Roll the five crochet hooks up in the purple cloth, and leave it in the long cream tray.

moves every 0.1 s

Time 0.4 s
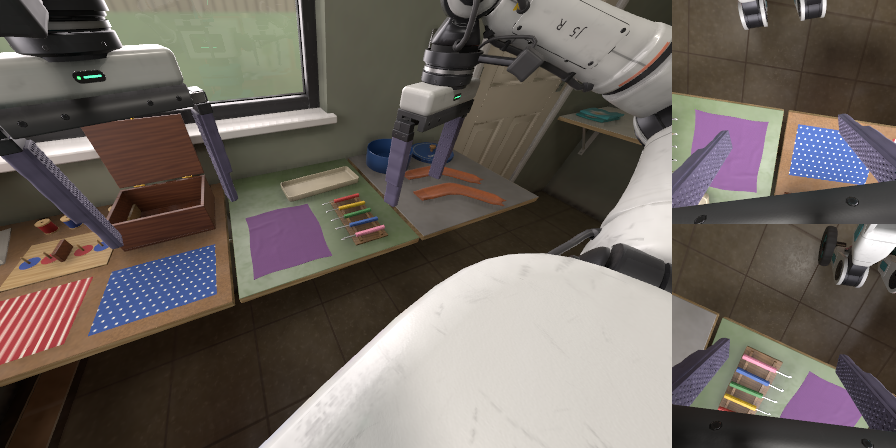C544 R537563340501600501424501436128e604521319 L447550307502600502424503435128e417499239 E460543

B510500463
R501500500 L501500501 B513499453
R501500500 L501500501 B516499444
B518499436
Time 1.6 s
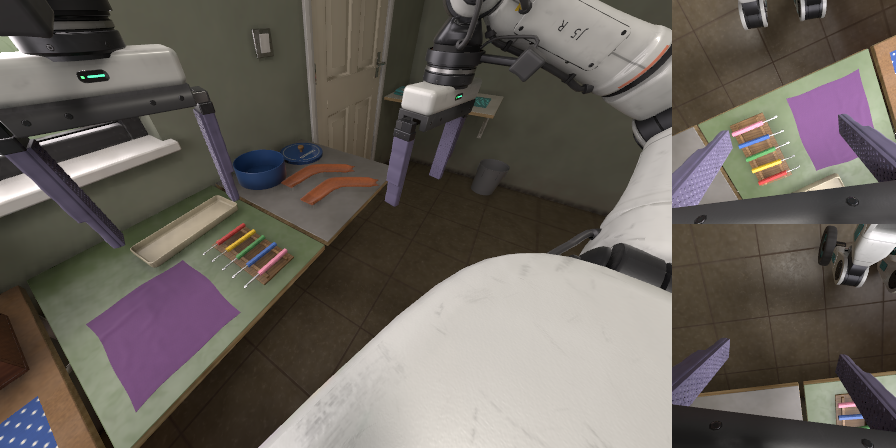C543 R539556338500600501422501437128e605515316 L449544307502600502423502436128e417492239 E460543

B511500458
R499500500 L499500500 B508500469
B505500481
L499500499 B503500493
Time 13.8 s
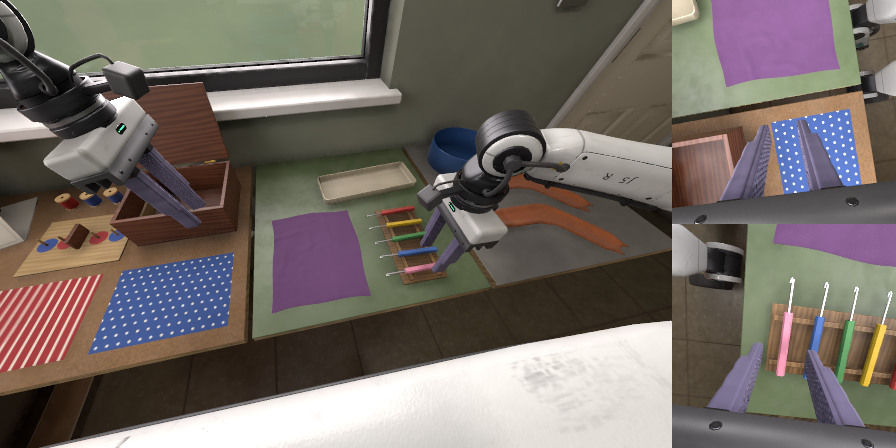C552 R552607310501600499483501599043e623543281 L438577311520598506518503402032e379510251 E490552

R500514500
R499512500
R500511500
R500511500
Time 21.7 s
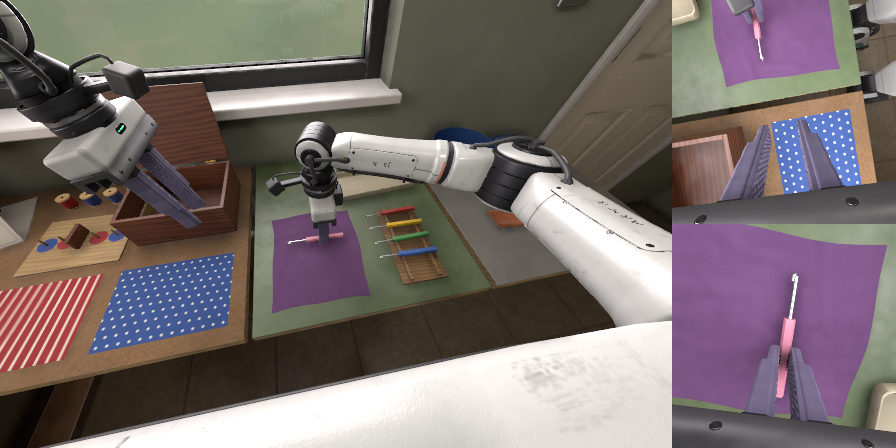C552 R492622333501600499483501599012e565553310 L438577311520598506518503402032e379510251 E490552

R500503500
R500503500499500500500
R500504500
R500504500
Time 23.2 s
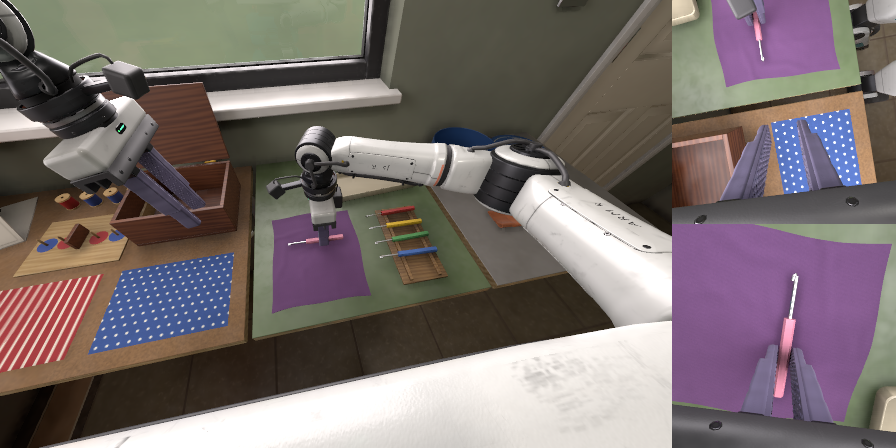C552 R492623333501600499483501599025e565554310 L438577311520598506518503402032e379510251 E490552

hold
R500499500
R500495500
R499491500
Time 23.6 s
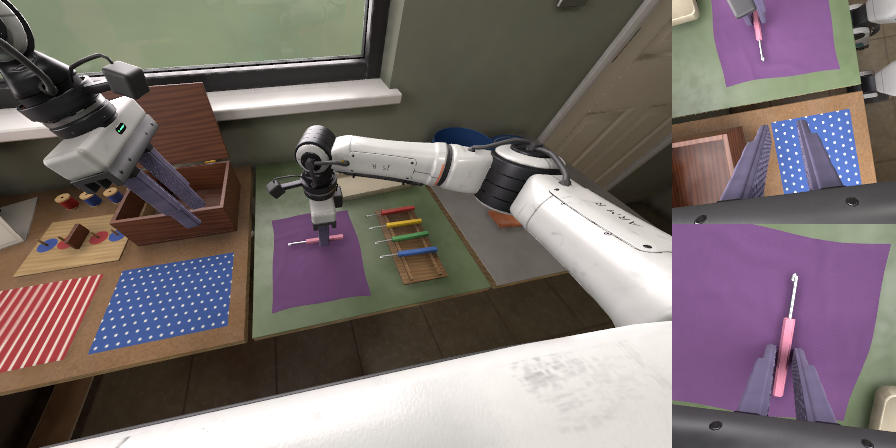C552 R492622333501600499483501599020e565553310 L438577311520598506518503402032e379510251 E490552

R499489500
R500489500
R500493500
hold
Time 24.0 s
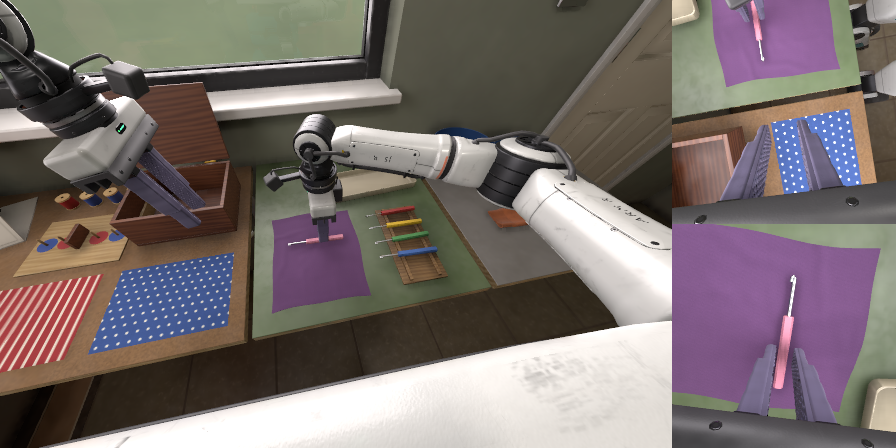C552 R492618333501600499483501599020e565551310 L438577311520598506518503402032e379510251 E490552

hold
R508494497500500500504
R518487494500500500508
R527483492
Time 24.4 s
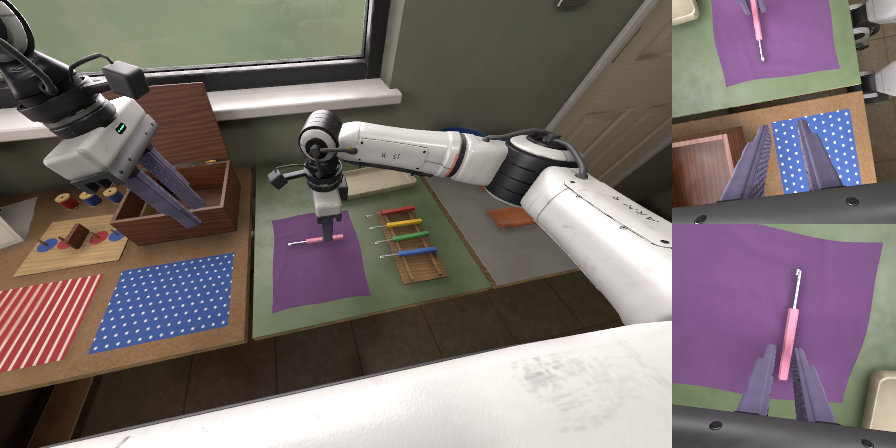C552 R496615331501600500483500599020e569550310 L438577311520598506518503402032e379510251 E490552

R531484491
R533491492
R534499493
R537502492
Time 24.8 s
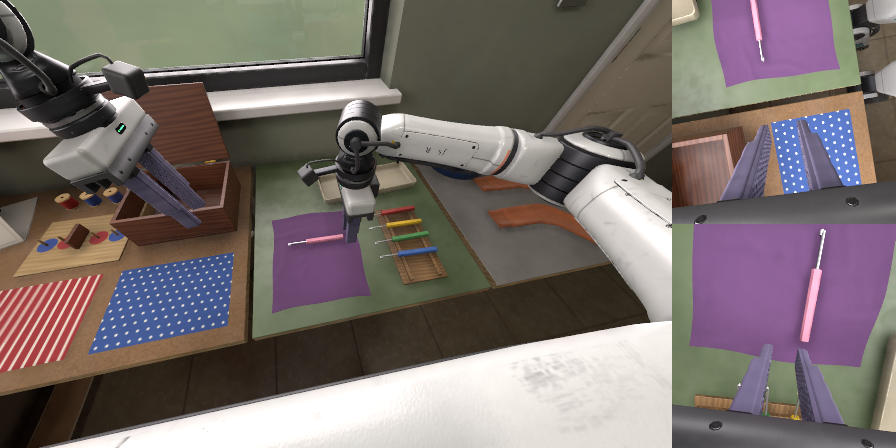C552 R510611328500600500483500599028e584548307 L438577311520598506518503402032e379510251 E490552

R540501492
R541501492
R541502492
R540503492
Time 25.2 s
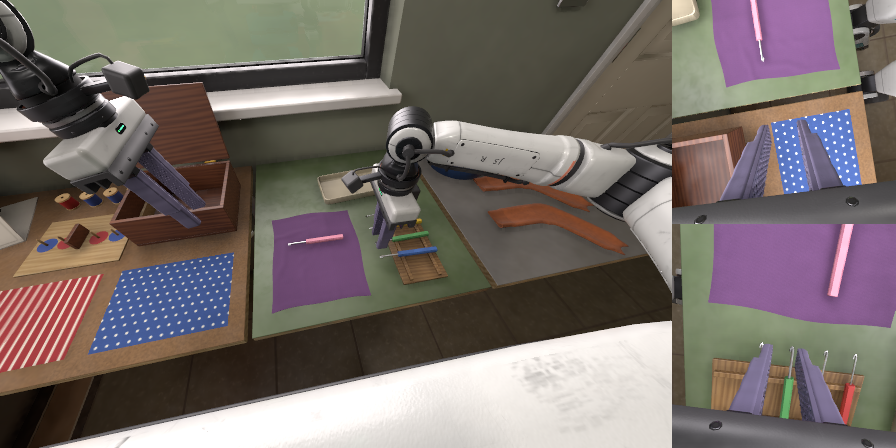C552 R528612324500600500483500599028e601548299 L438577311520598506518503402032e378510251 E490552

R538502491
R533502492
R528502495
R522503497
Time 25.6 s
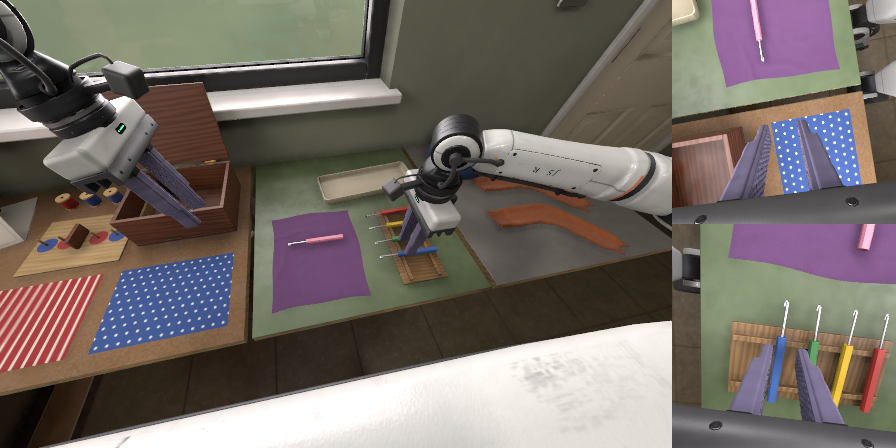C552 R542613321500600500483500599028e614547290 L438577311520598506518503402032e378510251 E490552

R516503498
R510505499
R506508501499500499503
R504511501
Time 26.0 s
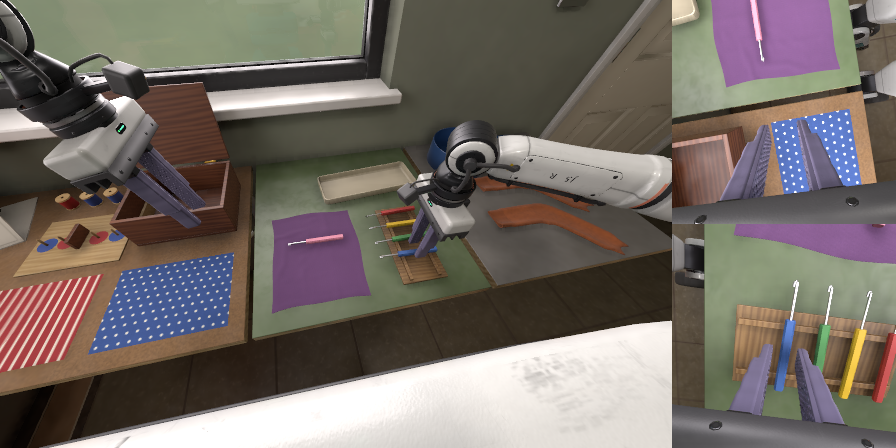C552 R549615320501600499483501599028e617547287 L438577311520598506518503402032e379510251 E490552

R503513501500500500500
R503512500501500500497
R502508500
R502504501500500500500
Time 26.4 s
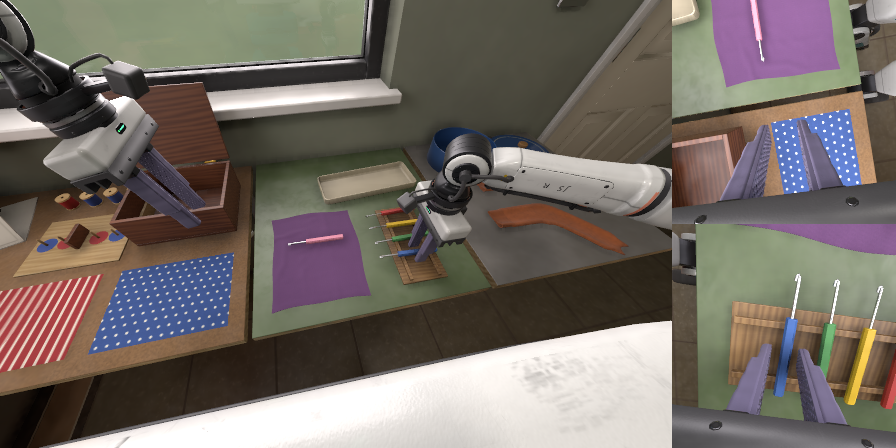C552 R550620321501600499483501599031e618548286 L438577311520598506518503402032e379510251 E490552

R501501500
hold
R500500500500500500491
hold
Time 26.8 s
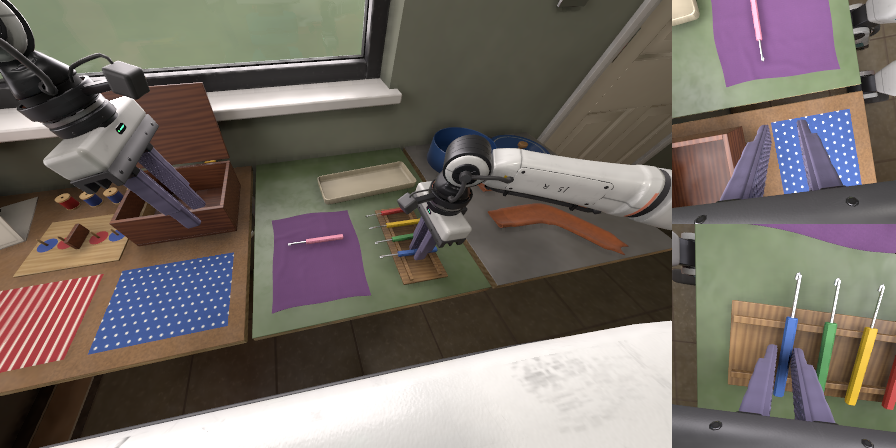C552 R550620321501600499483501599018e618548285 L438577311520598506518503402032e379510251 E490552

R500500500500500500492
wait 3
R500500500500500500496
hold
hold
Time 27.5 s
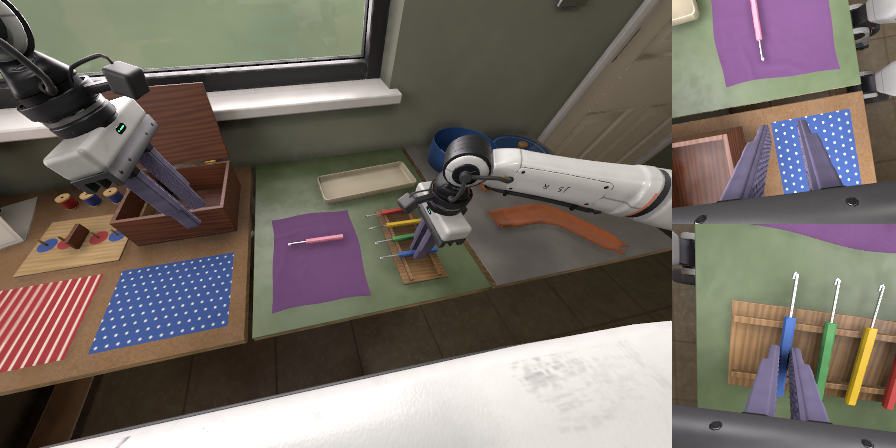C552 R550620321501600499483501599012e618548285 L438577311520598506518503402032e379510251 E490552

R499494500
R498488500
R497484500
R495484500
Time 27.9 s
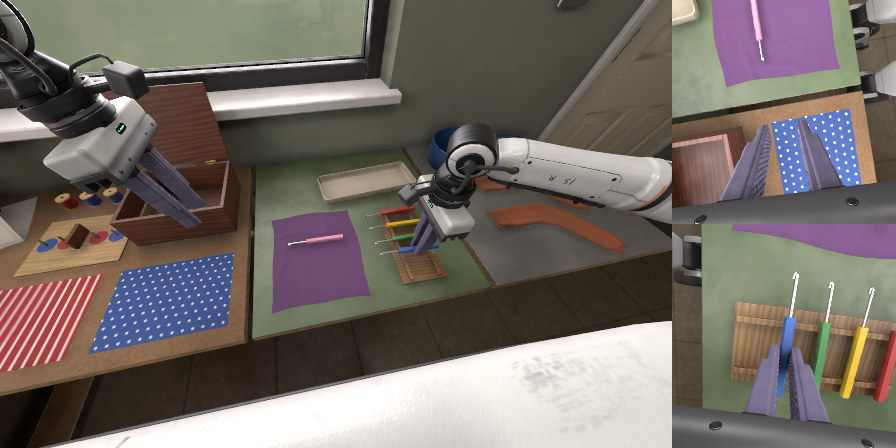C552 R549615321501600499483501599012e618547286 L438577311520598506518503402032e379510251 E490552

R491488501
R485493502
R477495502
R470496503
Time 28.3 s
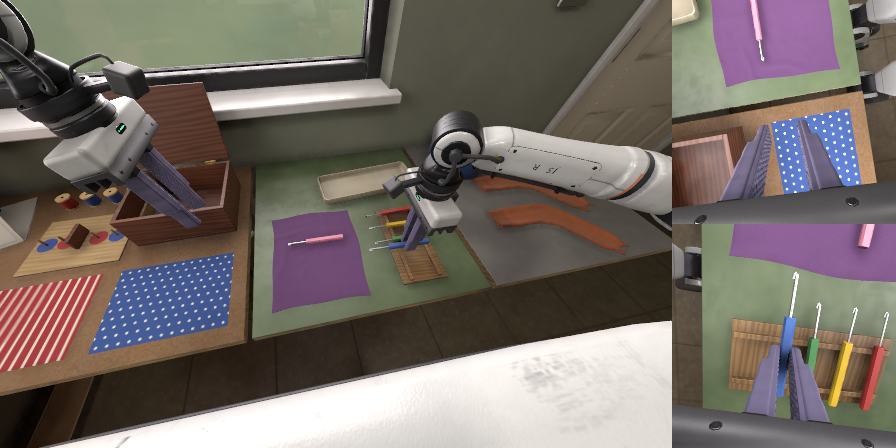C552 R541612321501600499483501599012e613547291 L438577311520598506518503402032e379510251 E490552

R465497504e473500522
R463497504
R463497503
R464498503
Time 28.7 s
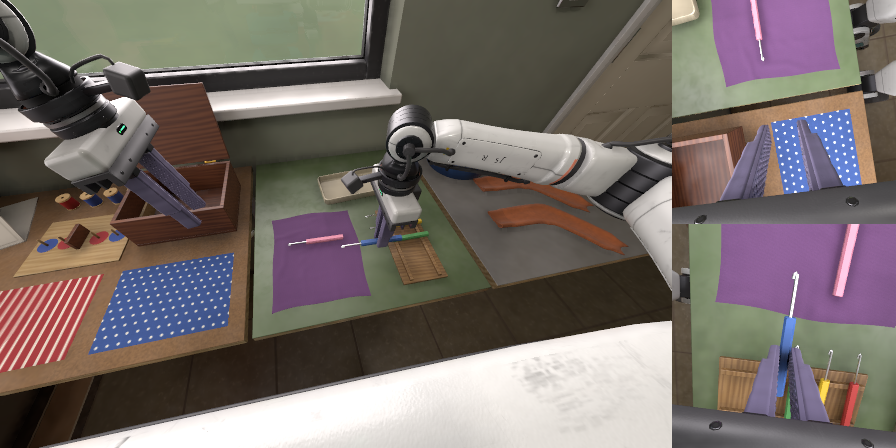C552 R525611323502600499483502599012e599548301 L438577311520598506518503402032e379510251 E490552

R464500503
R464503504
R462505505
R461506505
